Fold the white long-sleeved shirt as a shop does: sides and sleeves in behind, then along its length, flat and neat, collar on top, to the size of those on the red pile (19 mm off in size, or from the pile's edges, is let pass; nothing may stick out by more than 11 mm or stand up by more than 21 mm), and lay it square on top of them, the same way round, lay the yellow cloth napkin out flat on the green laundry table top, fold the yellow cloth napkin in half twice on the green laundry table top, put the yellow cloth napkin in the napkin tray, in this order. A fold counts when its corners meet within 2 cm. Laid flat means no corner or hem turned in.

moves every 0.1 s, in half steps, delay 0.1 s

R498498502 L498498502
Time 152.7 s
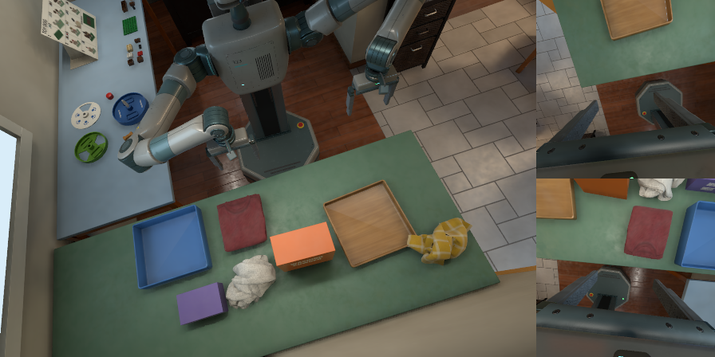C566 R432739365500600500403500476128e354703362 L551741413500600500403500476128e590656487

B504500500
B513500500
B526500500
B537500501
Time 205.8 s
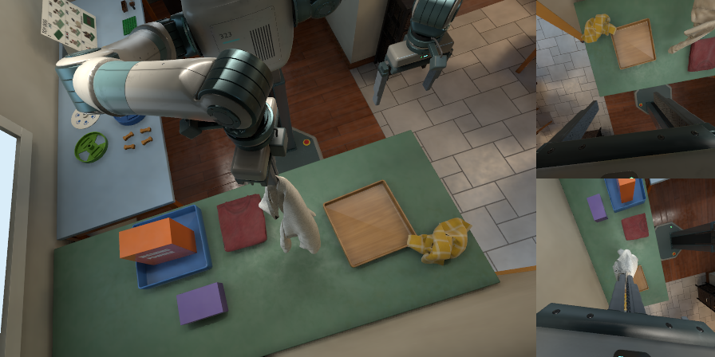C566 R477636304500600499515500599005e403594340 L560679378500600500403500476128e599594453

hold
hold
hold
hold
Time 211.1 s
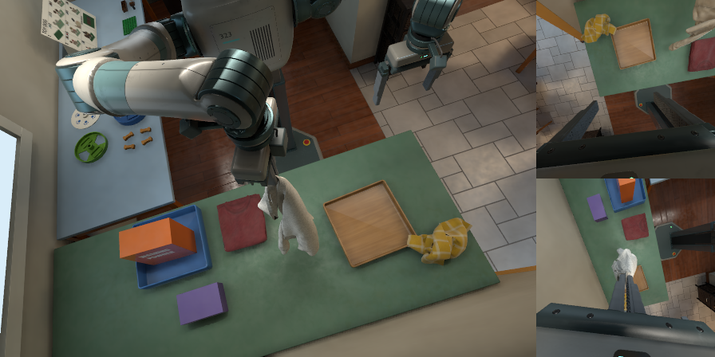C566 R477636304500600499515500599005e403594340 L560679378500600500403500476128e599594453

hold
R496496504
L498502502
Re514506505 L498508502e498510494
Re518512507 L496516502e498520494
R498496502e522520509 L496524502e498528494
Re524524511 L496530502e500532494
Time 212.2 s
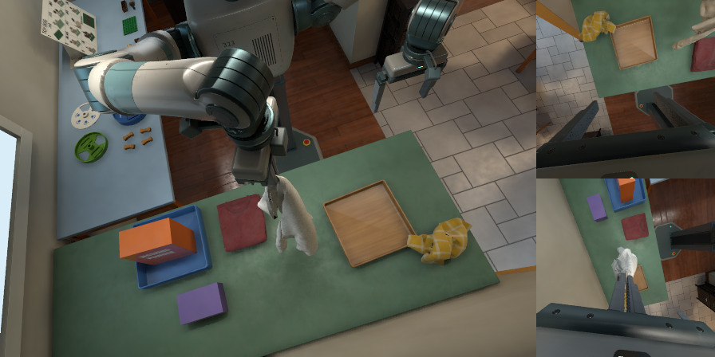C566 R477636304500600500515500599005e407598343 L560688378500600500403500476128e599602453

Re537536519 L496548504e500550494
Re541536520 L496550502e500550494
Re543536522 L498550502e500550494
Re547530530 L498548502e500550494
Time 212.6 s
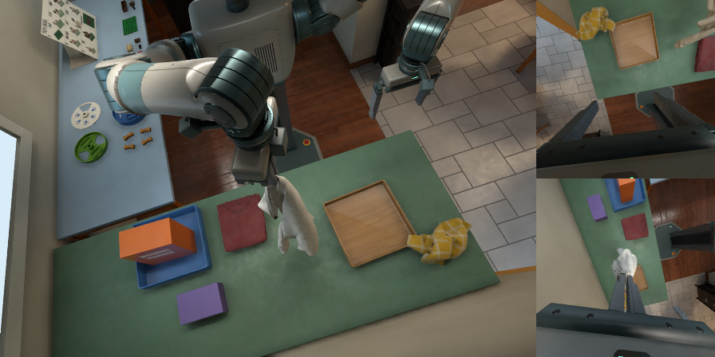C566 R477635304501600500515500599005e412604347 L560697378500600500403500476128e599611453

R494498504e551522538 L498544502e498548496
Re550516542 L496538502e498544496
R496498504e551514540 L496532504e500536494
R496498504e547512534 L496526502e500530494
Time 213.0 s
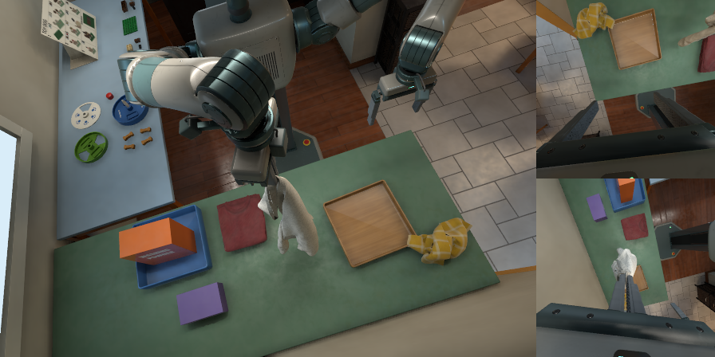C566 R477636304500600500515500599005e418608353 L560705378500600500403500476128e598619453

Re541512526 L496520502
L498514502
hold
hold
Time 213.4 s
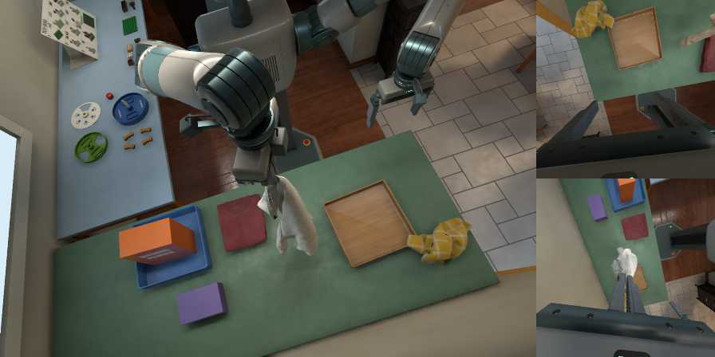C566 R477636304500600500515500599005e424609358 L560709378500600500403500476128e598623452

L496498502
hold
hold
hold
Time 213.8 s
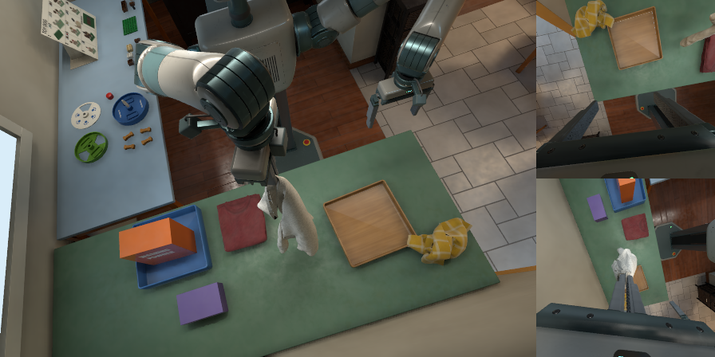C566 R477636304500600499515500599005e424609358 L560709378500600500403500476128e598624453

hold
hold
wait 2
R490498506 L500508498498500500500
R484498509 L504522492496500498492
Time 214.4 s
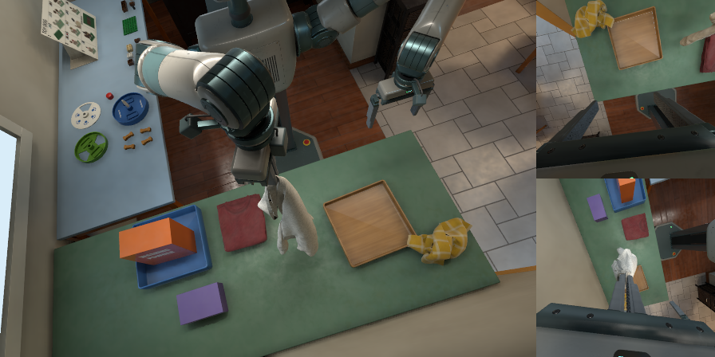C566 R477636304500600499515500599005e424609358 L560709378500600500403500476128e598624452

R473494513 L511542480492498498500
R463494517 L515558473488498496485
R455490520 L519572469484498495500
R449488522 L521580467482498495494
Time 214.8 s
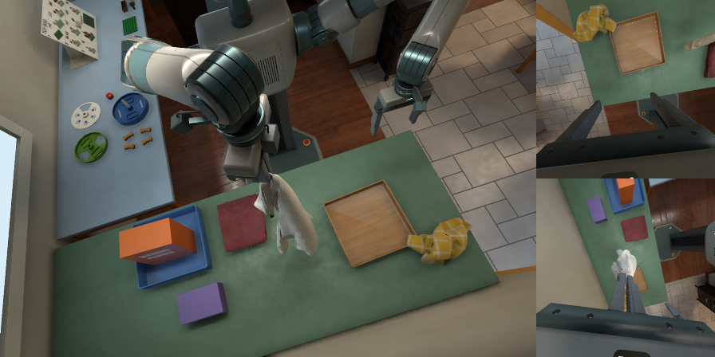C566 R473635306500600499515501599005e418606358 L563717375502600496403501475113e600626451

R445486524e444478512 L521580467482496495500
R443488524 L521578467482496495493
R441488526 L517576467482496495500
R441490526 L515576465482498495494
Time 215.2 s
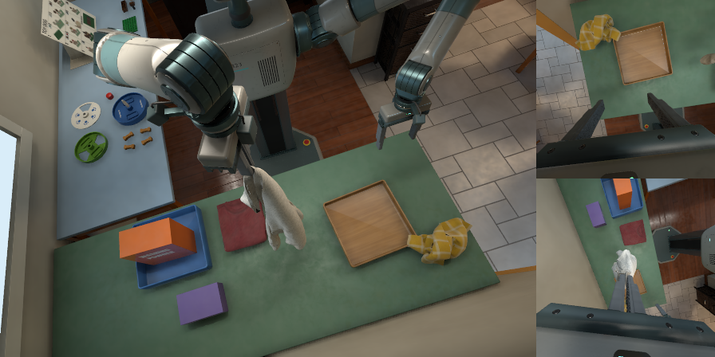C566 R464633310500600499515501599005e406602361 L567731368505599486404501473100e603632447

R439490526 L515574465482498495500
R435488526 L517572465482498495493
R433488525 L519572467482496495500
R431488525 L519572467482496495494
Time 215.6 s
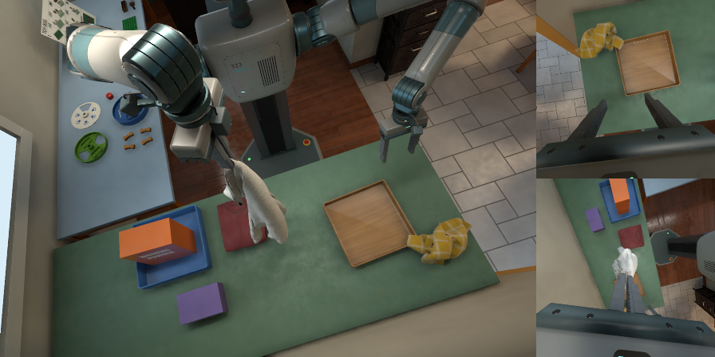C566 R454632314500600499515501599005e394599363 L570745362507597476404500471087e605638442

R431488525e441490516 L517572467482496493500
R431488525 L513570466482498493494
R429488527 L511570468482498495500
R425486529 L511570470482498495494
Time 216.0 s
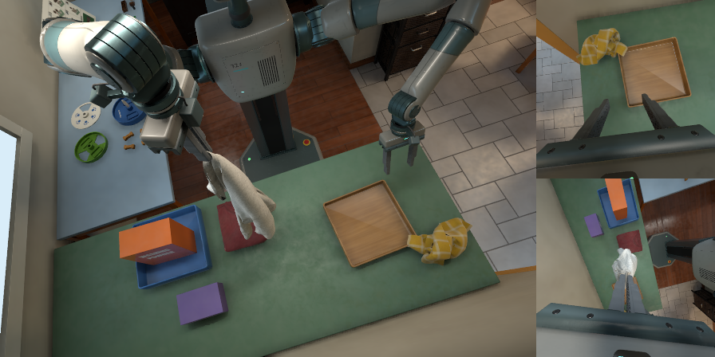C566 R442630318501600499515501599005e382597367 L573758356511594467405501469075e608646436

R421486531 L513572470484496495500
R419488535 L513572468484496495494
R419490535e433502525 L515572467484498495500e502556456
R417492535 L515570467484498495494
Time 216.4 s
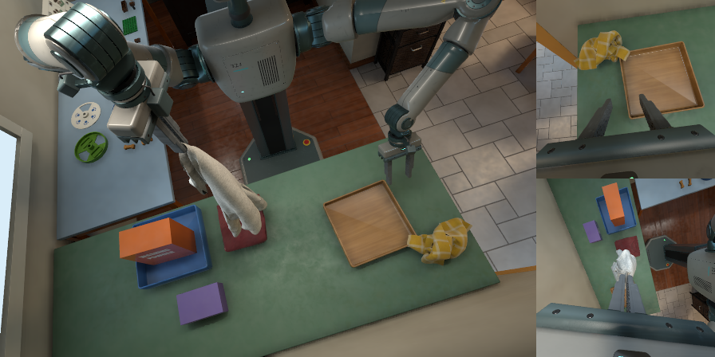C566 R429628323501600499515501599005e369597370 L576771350514590459405500467063e610657430

R413492533 L515568469484498493500e496550454
R409492533 L513568470484496493495e481528429
R409494531 L509562472484498495500e458494396
R415496529 L505548478488498496500e448476392
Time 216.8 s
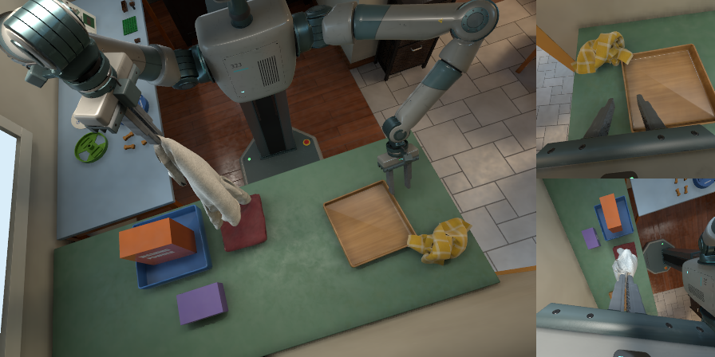C566 R415627328501600499515501599005e356598376 L579784345518586451406500466052e609665422

R439498520 L502528488494500498500e459478424
hold
hold
hold
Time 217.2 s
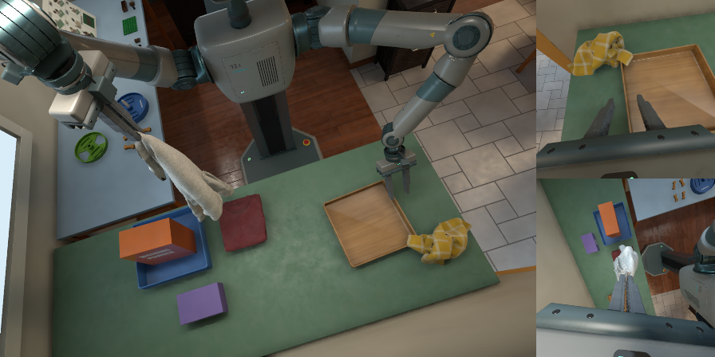C566 R405627331501600499515500599005e348600379 L579789342519583448406500466052e602662409

hold
hold
hold
L498496502
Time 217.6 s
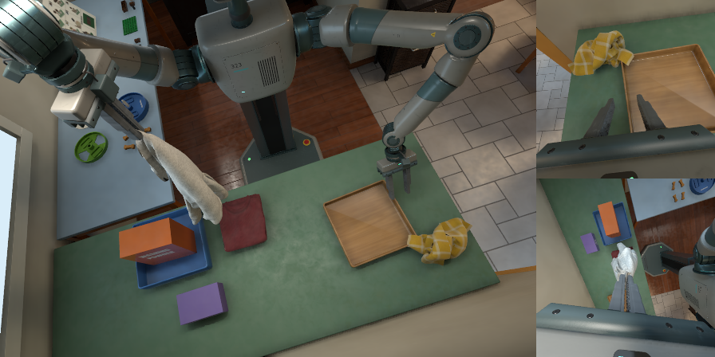C566 R406627331500600499515501599005e348600379 L580789342519584448406500466052e602661408

R496498504 L496496504
L498496504
L498496502
hold
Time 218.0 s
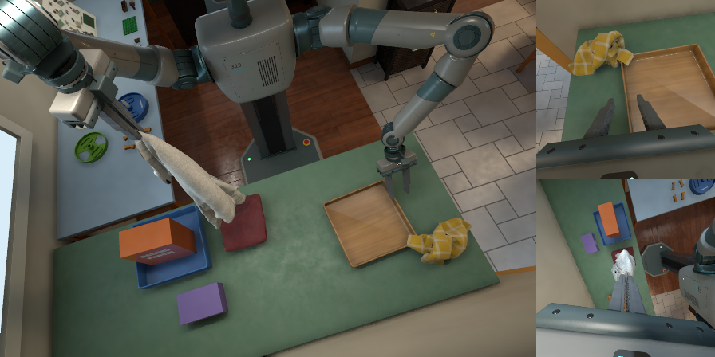C566 R405627331500600499515500599005e348600379 L579789342519584448406500466052e602661408

hold
hold
hold
hold
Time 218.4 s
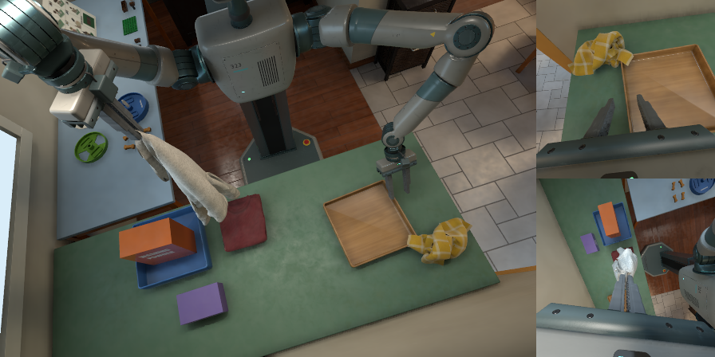C566 R405627331500600499515500599005e348600379 L579788342519584448406500466052e602661408

hold
hold
hold
hold
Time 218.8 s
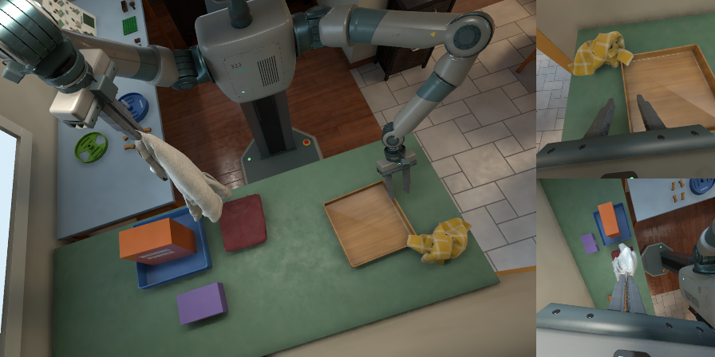C566 R405627331500600499515500599005e348600379 L579788342519584448406500466052e602661408

hold
hold
hold
hold
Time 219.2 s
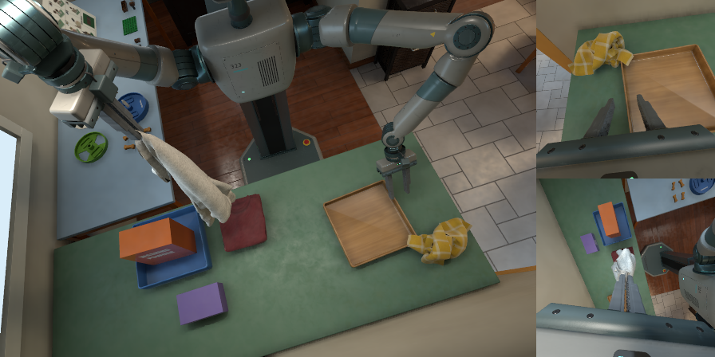C566 R405627331500600499515500599005e348600379 L579788342519584448406500466052e602661408

hold
hold
hold
hold
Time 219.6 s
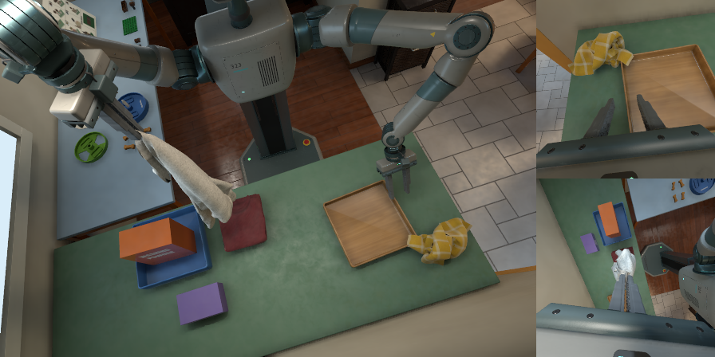C566 R405627331500600499515500599005e348600379 L579788342519584448406500466052e602661408

hold
L502498506500498502500
L504498510500494504500
L509496514502488506500
